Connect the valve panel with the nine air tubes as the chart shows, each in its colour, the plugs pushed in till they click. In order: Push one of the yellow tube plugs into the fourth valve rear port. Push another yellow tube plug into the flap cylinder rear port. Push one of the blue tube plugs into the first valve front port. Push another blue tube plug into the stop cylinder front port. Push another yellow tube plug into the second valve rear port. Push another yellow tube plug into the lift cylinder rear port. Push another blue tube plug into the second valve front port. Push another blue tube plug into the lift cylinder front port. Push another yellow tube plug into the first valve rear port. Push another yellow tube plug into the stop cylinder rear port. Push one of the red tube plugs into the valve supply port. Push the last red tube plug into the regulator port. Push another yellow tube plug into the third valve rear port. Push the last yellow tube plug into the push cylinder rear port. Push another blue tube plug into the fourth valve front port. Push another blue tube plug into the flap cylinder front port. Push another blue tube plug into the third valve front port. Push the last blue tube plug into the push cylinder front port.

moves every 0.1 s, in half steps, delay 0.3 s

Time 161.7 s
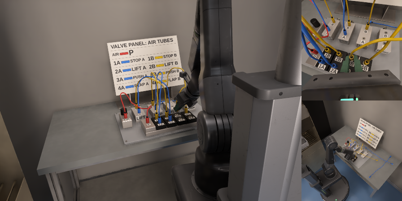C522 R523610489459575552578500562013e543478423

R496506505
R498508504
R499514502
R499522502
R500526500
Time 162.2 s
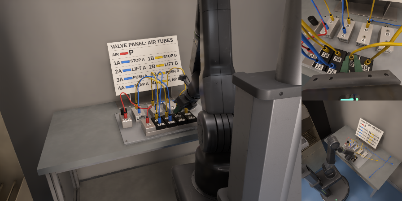C522 R523613489459575551578500562013e543480427

R500520500
R501516498
R500510500
R500504500
R500502500
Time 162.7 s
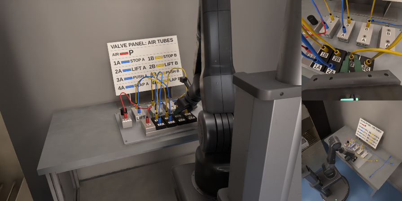C522 R522615490458574553578500562013e545481431

hold
hold
R500502500498500499522
hold
hold
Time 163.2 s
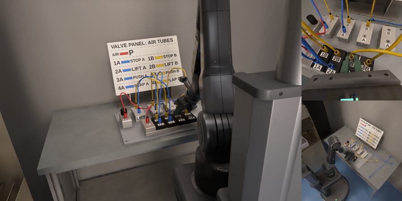C522 R522615490459575552578500562013e544481429

hold
hold
hold
R502498496
R505492494
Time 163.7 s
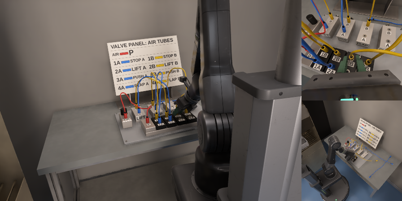C522 R522615490459575551578500562035e544481430

R510480487500498500500
R521460474500496500500
R533448467499490497500
R544448468494478493500
R555460477490466489500
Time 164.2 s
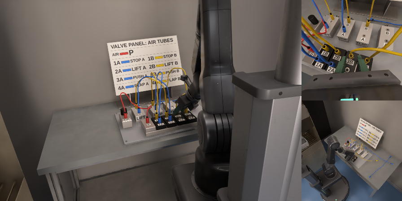C522 R524612488458575551578500563035e544480427

R564478495486456482500
R575490514482450476500
R585500531481446469500
R590504545482444463500
R590506558487444458500
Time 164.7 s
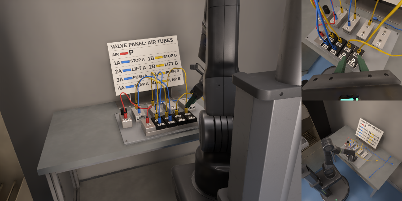C522 R538602483454583532556499583035e546475412

R590506567492444456500
R589510573495444455500
R588512579499446455500
R586516585505446456500
R584518589510444456500
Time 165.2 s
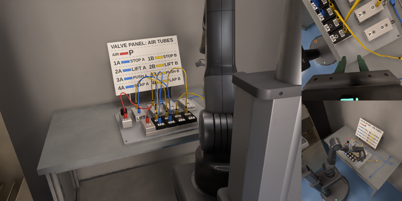C522 R563602497479598502508500600035e549481430

R578520592514444456500
R570522595520446458500
R555522595523448460500
R539522591526452464500
R514516586525458470500
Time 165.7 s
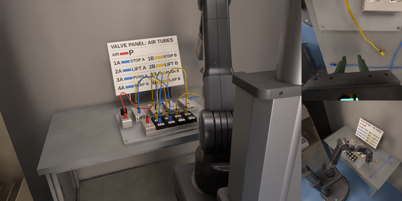C522 R585607521518598508458500591035e550490447

R491506580523468475500
R460500574520478481500
R442502566518486486500
R442514548511494490500
R455526530507498494500
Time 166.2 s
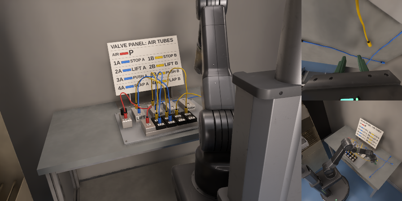C522 R591610544536586537428500570035e551498457

R471532515505500498500
R487528505503500499500
R496518500
R498508499
hold
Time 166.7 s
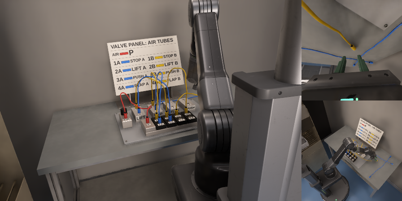C522 R579616554540580545426500567035e546504464

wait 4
R500498496
hold
hold
hold
R502504505
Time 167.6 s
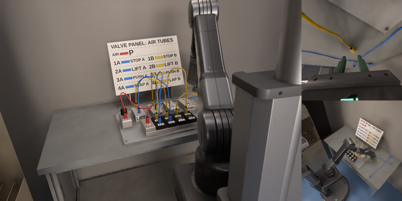C522 R579618554540580545425500567035e546505466

R503514512
R503524512
R503530508499500502500
R502530505
R499528502
R498518499
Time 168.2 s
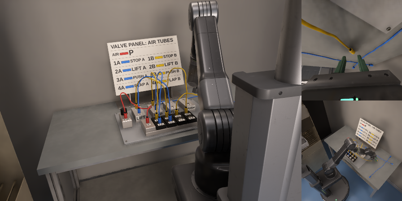C522 R579621556540580545426500567035e547508468

R500510496
R500504496
hold
hold
R498498499500500500465
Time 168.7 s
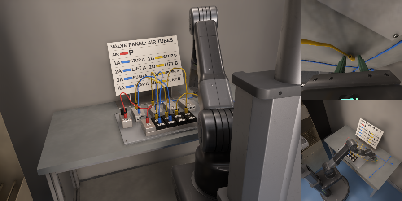C522 R580627557540580544426500567035e548512472

hold
hold
R501498498
hold
hold
hold
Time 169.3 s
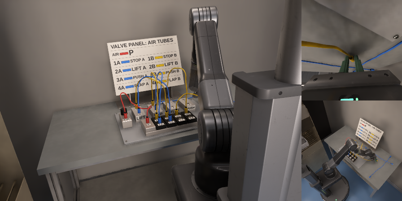C522 R580628557540580544426500567014e548512472

R499494497
R501484498
R511468496500498500500
R525454494500496500500
R551448486497496501500
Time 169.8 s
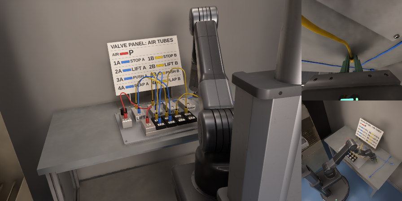C522 R580627557540580544426500567014e548512472

R569450480496496503500
R560454475490502506500
R531460472485510513500
R490460471477518520500
R460456468472524527500
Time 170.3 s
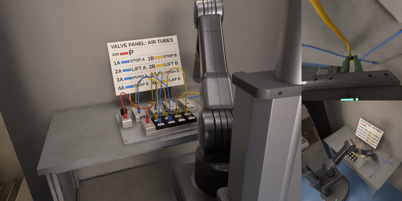C522 R590616555537581545423500564014e552505465

R435454469466526535500
R422458469462528542500
R409462472461526550500
R399468474461522555500
R392476480461518559500
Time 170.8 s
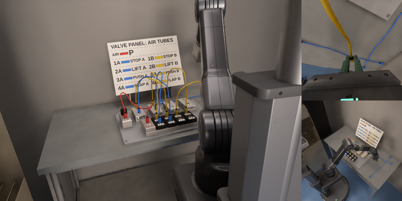C522 R587605547524595521435499576014e550500460

R390482484461516563500
R400492488464516567500
R412504489465514565500
R425522486470510559500
R434538484477508549500
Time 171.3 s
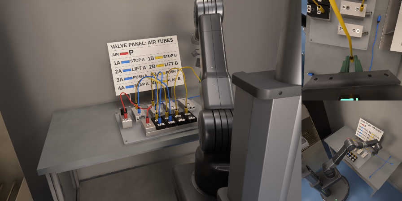C522 R563598542480597489451500587014e551507466

R449546482485506533500
R459548483490502515500
R473536487
R486518493
R494506493
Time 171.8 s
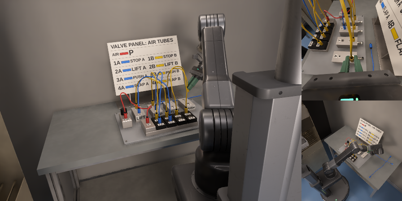C522 R541605539432568471460499592014e556520477

hold
hold
hold
R498502499
R496506498
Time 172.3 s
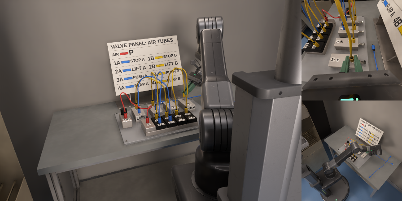C522 R537610537431566469460500591014e555522478

R495508496
R494508495
R493506497
R493504497
R495508497
R496512498499500502500
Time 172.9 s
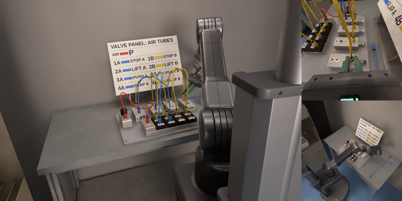C522 R537612537431566469460500591014e555522478

R498520499
R498526499
R498522499
R499516497
R499510497
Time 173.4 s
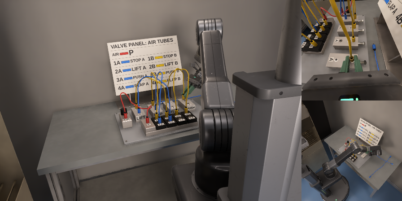C522 R537614537430565469460500591014e555524479

R498502499
hold
hold
R499500497503502499516
hold
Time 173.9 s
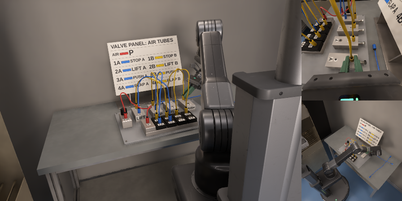C522 R536614537430565469460500591014e555524480

R499500497501500498500
hold
R500496500
R504492500
R514484504
